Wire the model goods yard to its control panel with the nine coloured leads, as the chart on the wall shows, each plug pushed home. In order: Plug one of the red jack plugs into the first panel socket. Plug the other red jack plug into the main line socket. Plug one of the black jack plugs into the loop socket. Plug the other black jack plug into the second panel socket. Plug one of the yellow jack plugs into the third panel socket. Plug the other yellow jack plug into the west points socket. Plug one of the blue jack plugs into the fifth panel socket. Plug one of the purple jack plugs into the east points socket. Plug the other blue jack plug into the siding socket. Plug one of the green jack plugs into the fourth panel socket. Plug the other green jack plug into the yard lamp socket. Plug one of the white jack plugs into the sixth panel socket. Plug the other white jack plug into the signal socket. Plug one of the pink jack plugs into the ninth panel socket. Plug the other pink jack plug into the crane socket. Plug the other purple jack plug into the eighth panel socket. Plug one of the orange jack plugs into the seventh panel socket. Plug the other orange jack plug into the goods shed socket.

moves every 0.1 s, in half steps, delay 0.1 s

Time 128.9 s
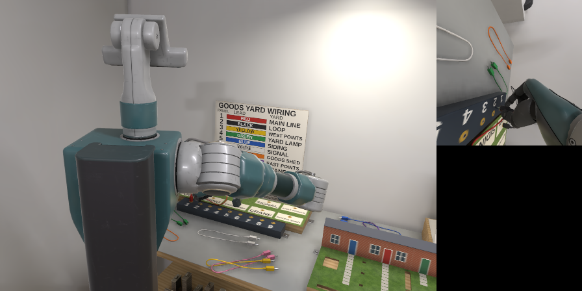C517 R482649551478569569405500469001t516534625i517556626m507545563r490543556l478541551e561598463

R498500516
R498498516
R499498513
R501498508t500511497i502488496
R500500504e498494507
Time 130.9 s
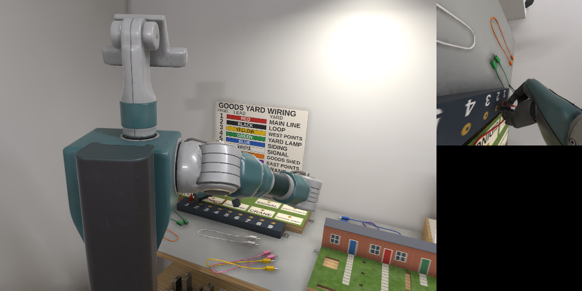C517 R482651556478569569405500469002t515534625i516556626m507545563r490543556l478541551e558600466

R504518500t502514496i503486495
R504520500t502516495i503484494
R504522499t502518494i503481493
R502522499t503520493i503479491
R500518500t504522492i504477490
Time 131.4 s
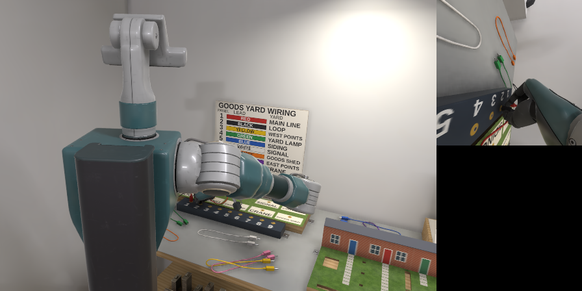C517 R482654556477569569405500468001t513535624i516556626m507545563r490543556l478541551e557602466

Rt505524490i505475488
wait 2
Rt505524491
R502510499t502512496i502487495
R502504499t501500500i500499500
R501502502t500499500i500501500
Rt500498500i500501500
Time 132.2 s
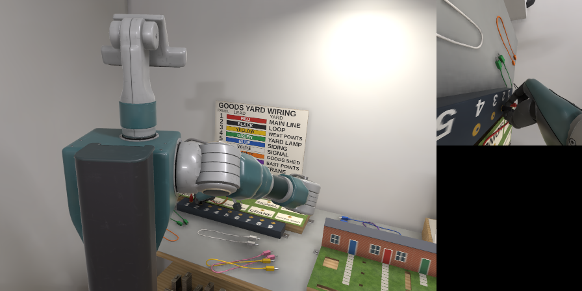C517 R483655556477569569405500469001t512535624i516557626m507545563r490543556l478541551e557602466

Rt500498500i500501499
Rt501497500i500501499
Rt501492500i499508499m500498503r500498504l500500502
Rt502495500i499509499m500499504l500499503
Ri500506499m500499507r500498507l501498506
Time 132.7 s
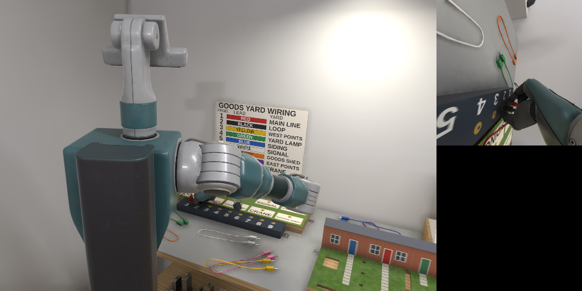C517 R483655557478569568405500469008t513530624i515562626m507545563r490543556l478541551e557602466

Ri500501500r500500504
R499498496t501500500r500500504l500500503
R500492489m499500502r500500502l500500502
R503482480m499500502r500500502l500500502
R507466469499500498500i500499500m500500502r500500502
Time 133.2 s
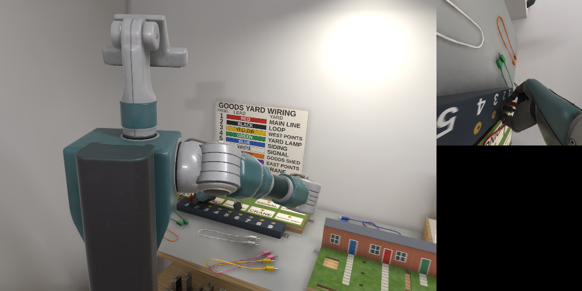C517 R483655556478569568405500469013t515527624i515567625m507544570r490541564l478540558e558602465

R512452459497498497500m500500502
R516440453490490495500m500500502r500499501
R521436449480482493500m500500502e526452494
R527442444471476488500
R532454438466470483500
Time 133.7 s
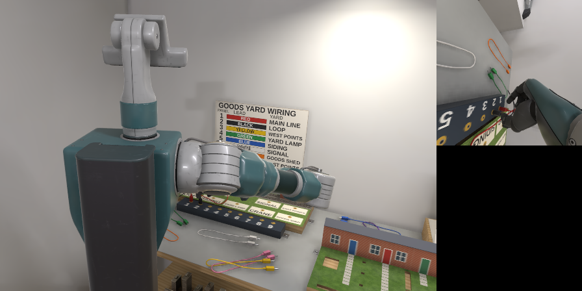C517 R487642545476575562407501462013t515527624i515567625m506543573r490540566l478540559e565593461

R536472432462466480500
R538488427463466478500
R540496422464466475500
R539498420466466475500
R539498420467466472500e498478512
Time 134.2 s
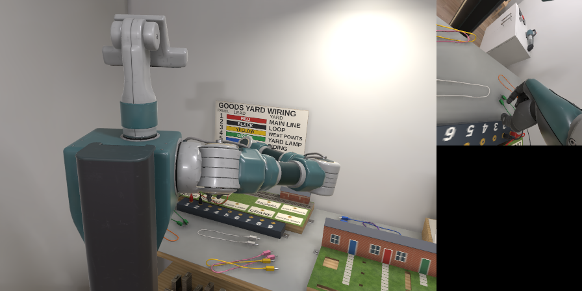C517 R498636526479594528422501437013t515527624i515567625m506543574r490540566l478540559e567585462

R538498423470466469500
R536496423472466466500
R535498420473464465500
R536498421475464465500
R536500421478466461500
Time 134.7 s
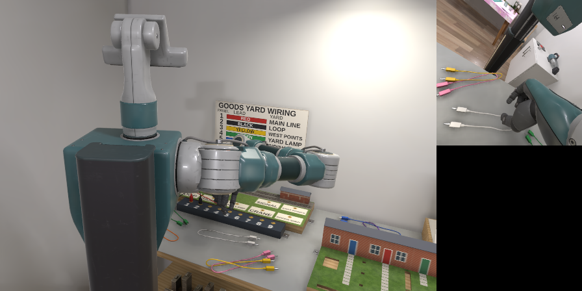C517 R509636504502600500446501416013t515527624i515567625m506543574r490540566l478540559e567581464

R534502422480466461500e497484510
R531502421483466462500e497464514
R531506421486466460500e494458517
R529514422488466459500e486464525
R527530427490466459500e477474535
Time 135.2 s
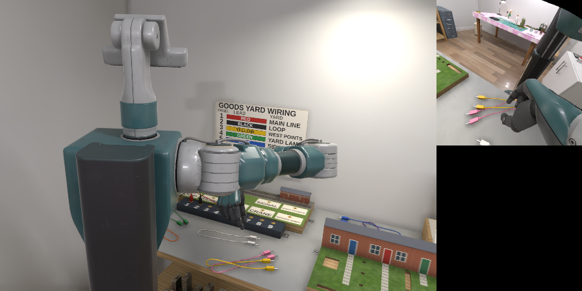C517 R521637483538592491475501403013t515527624i515567625m506543574r490540566l478540559e567574466

R526544434493468460500e469494540
R521558449497472465500e466518539
R516564464500478472500e464538534
R508550477500486483500e476534520
R503530486499492492500e485522510
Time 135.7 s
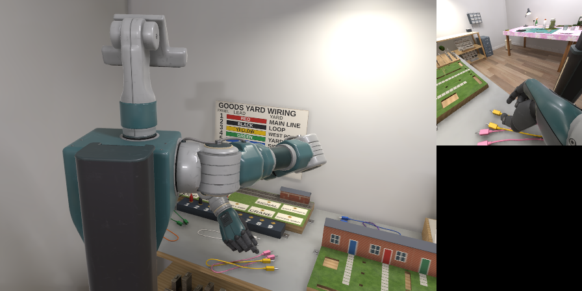C517 R529649468568574502502501400013t515527624i515567625m506543574r490540566l478540559e559575476

R499514492
hold
hold
hold
R508506499502502499500
R521514498
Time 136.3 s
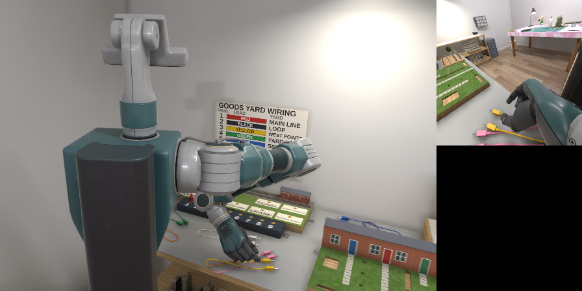C517 R529653467570571504506500400013t515527624i515567625m506543574r490540566l478540559e557578477

R533524498500504500500
R540532497500506500500
R533532498500506500500
R521528498500504500500
R508520499
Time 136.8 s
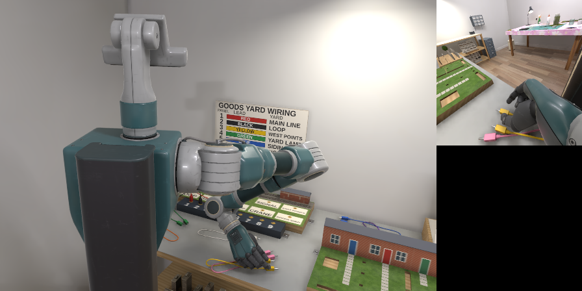C517 R538660467570571501501500400013t515527624i515567625m506543574r490540566l478540559e561580472

R499514498
hold
R497502499
hold
hold
R499500498t500502500i500498500
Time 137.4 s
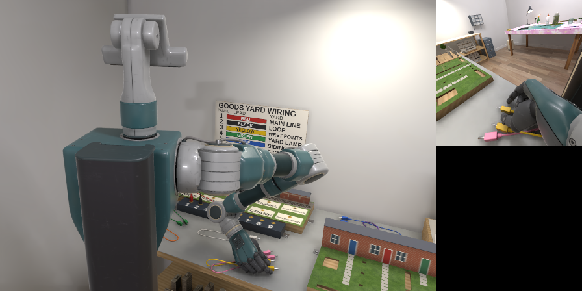C517 R539663467570571501501500400013t515527624i515567625m506543574r490540566l478540559e561581472

R497502499t500504500i500496500
Ri500495500
Rt500504500i500495500
Rt500504500i501495500
Ri501495500
Rt499504500i500495500
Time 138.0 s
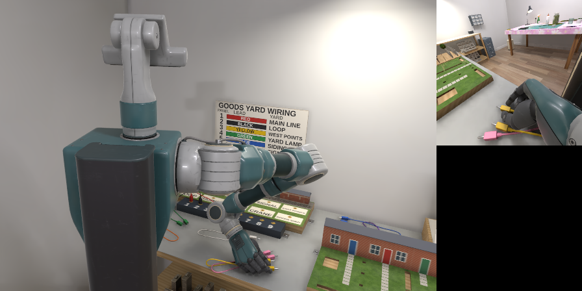C517 R539664467570571501501500400005t516532624i516560625m506543574r490540566l478540559e560581472

Rt499504500i500495500
Rt500506498i501493498
Rt501513496i503486495m500500497r500500497l501500498
Rt501517494i503483493
Rt500512497i501489496m500500497r500500497l501500497
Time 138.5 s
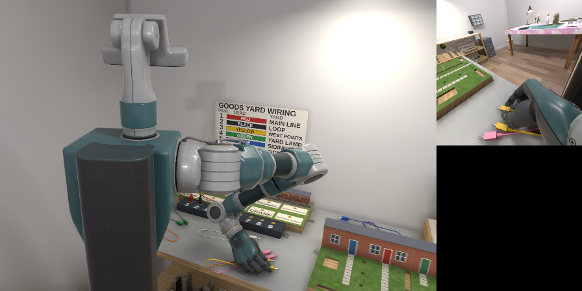C517 R539664467570571501501500400001t516534624i516556626m506543573r490540565l479540559e560581472

Rm500500497r500500497
Rm500500497r500500497l500500498
Rm500500497r500500497l500500498
R499498498t500513496i502488496m500500497r500500497l500500498
R497492499t501514495i503486495m500500497l500501498
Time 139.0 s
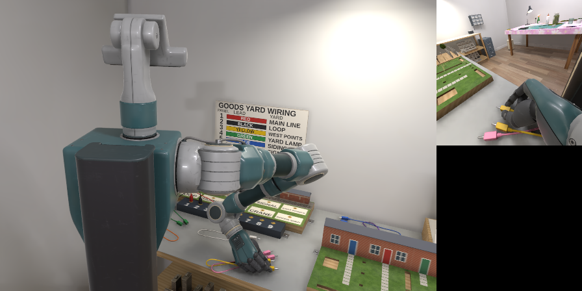C517 R539664467570571501501500400001t516534625i516556626m507544568r490540560l479540555e560581472

R496480500m500500497r500501498l500501498
R493456505500508500500m500500497r500501498l500501498
R489434511499516498500m500501498
R480412521499530498500e514456492
R472398528500542500500t502517495i502482493m500501499r499501499l500501499e515448490
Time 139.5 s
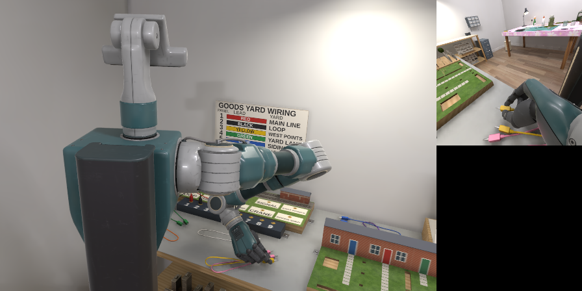C517 R538655468570571497495500400000t515535624i518557626m507544564r490541557l478541552e563577471

R468392534500550500500t502519493i502480491e513440490
R467390537499556498500t503522492i502477490r500502499
R465388537499558498500t504524490i501475488
R463386536500558500500t506527489i502473487e505442490
R463388536500556500500t507528488i505471486
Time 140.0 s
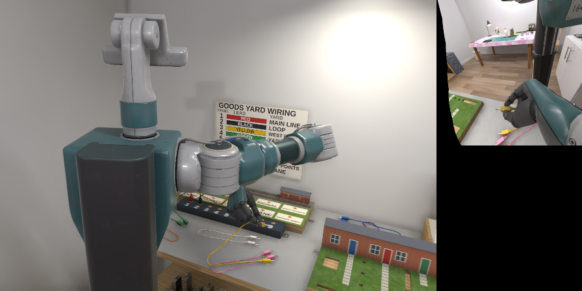C517 R530627476562571466452500413000t512536624i517556626m507545563r490542556l478542551e566563468

R461390537499556498500t506528488
R461388537497558499500
R463386538499558498500e503460486
R465384537499558498500e502456484
R465384535500558500500e507472480
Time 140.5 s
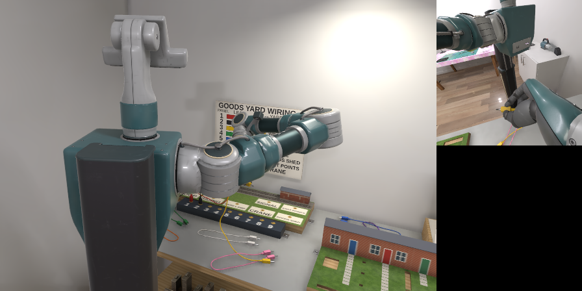C517 R519597485537571440414500448000t512536624i516556626m507545563r490543556l478542551e567551465

R466386535500556500500e507478480
R470388533498556501500e505476481
R474388527498556501500e507470474
R480390521500556500500e510472466
R487396510500554500500e515478457
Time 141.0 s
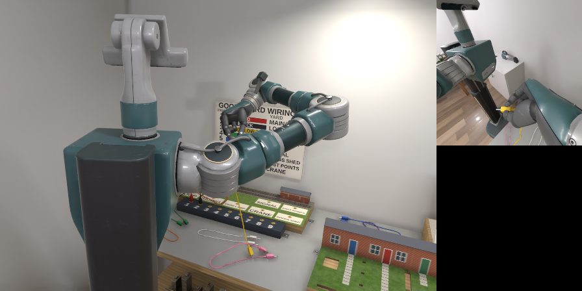C517 R510566494502571429400500498000t512536624i516556626m507545563r490543556l478542551e568543459

R494406500500550500500
R499428496500538500500t506526490i505475488
R499452496500524500500t505517494i503483493r499501499
R497476499t504514496i502486495
hold
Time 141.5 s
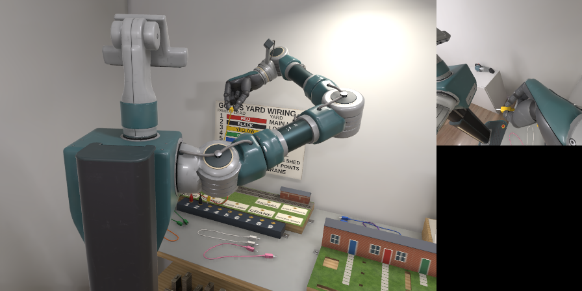C517 R508545496475571434407500536000t512535624i516556626m507545563r490543556l478542551e572539450

R496500500500500500500
R497500497
hold
hold
hold
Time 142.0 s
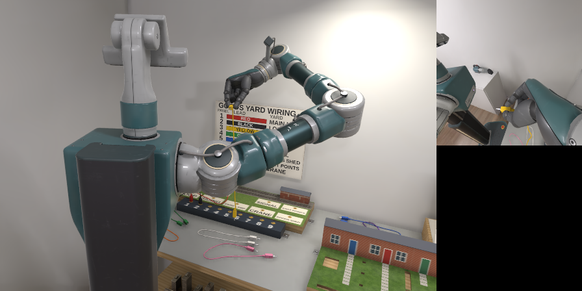C517 R508544496474571435407500537001t513535625i516556626m507545563r490543555l478542551e572538450

hold
R497500497
hold
R497500497
hold
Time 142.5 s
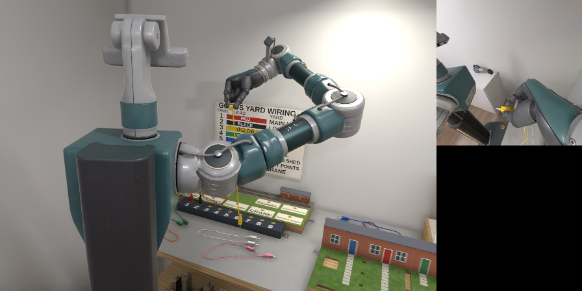C517 R508544496474571435407500537001t513535625i516556626m507545563r490543555l478542551e572538450

Rt502514495i503485494
hold
hold
hold
hold
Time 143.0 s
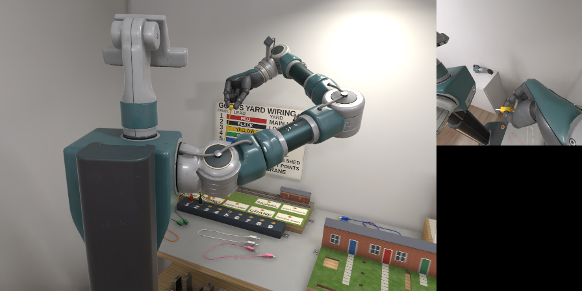C517 R508544496474571435407500537001t512535624i517555626m507545563r490543555l478542551e572538450

hold
Rt503515495i501487495
hold
hold
R490498497504498499500
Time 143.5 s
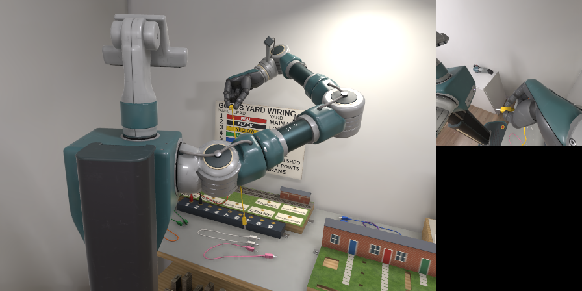C517 R508544496474571435407500537001t512535624i516556626m507545563r490543555l478542551e572539450

R483498496509496496500
R474496495519492493500
R465496494528488489500
R457496493532484489500
R452496493533484491500e489478504
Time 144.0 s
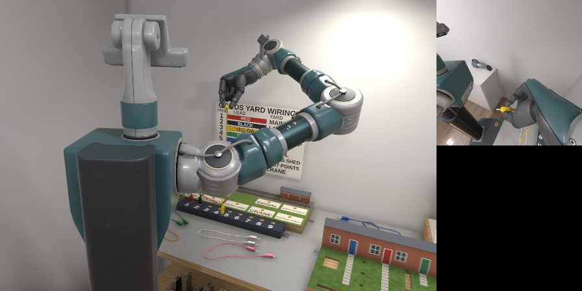C517 R503544496481580443405500532001t512535624i516556626m507545563r490543555l478542551e570536451

R451496491533486491500e488476503
R451496491533486491500t503516495i503485494e490480502
R451500491534484493500t503514496i503486495e491484504
R452510493535484495500e494488500
R451536491535486495500t503517494i502484493
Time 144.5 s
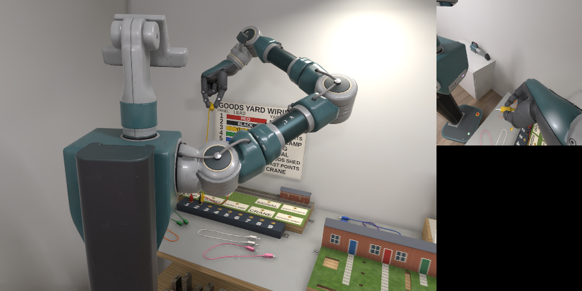C517 R492544495495595468402500517000t511535624i517556626m507545563r490543555l478542551e567530453

R450564492535486497500t503516495i501485494
R454588492535484497500t504518494i502482493
R460604496536484499500t505521492i502480491e516530496
R471614509535486501500t505523491i502477489e517536495
R484616526535486501500t507525490i499476488e517542500
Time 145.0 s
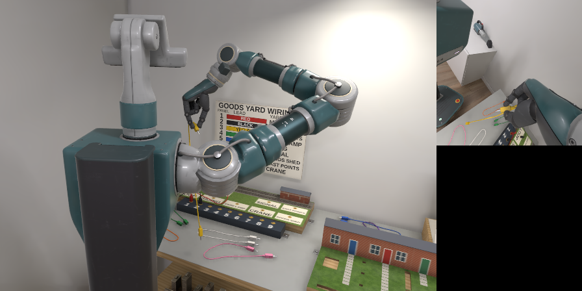C517 R480563496501600500400501503000t510537624i522555626m507545563r490543555l478542551e568533453

R501614551535486501500t511526489i499475487e515548505
R515612576536484503500t514526489i502474486e514554508
R523614592536484503500t516526489e511562513
R530616598536486503500e508562514
R530618598535486506500e506562515
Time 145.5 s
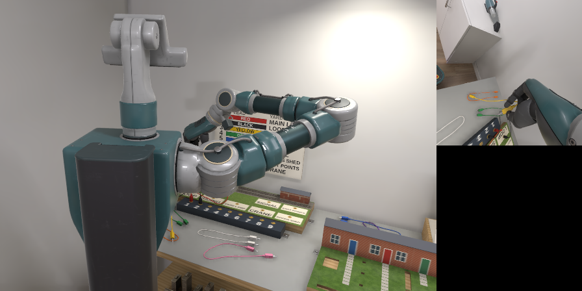C517 R481593513496595532401500488000t505538623i518554625m507545563r490543555l478542551e571546455

R531616595535486508500t517527489e499566520
R535620596537486507500e495572521
R539622594535486508500
R534618586531486507500
R523608570526490505500
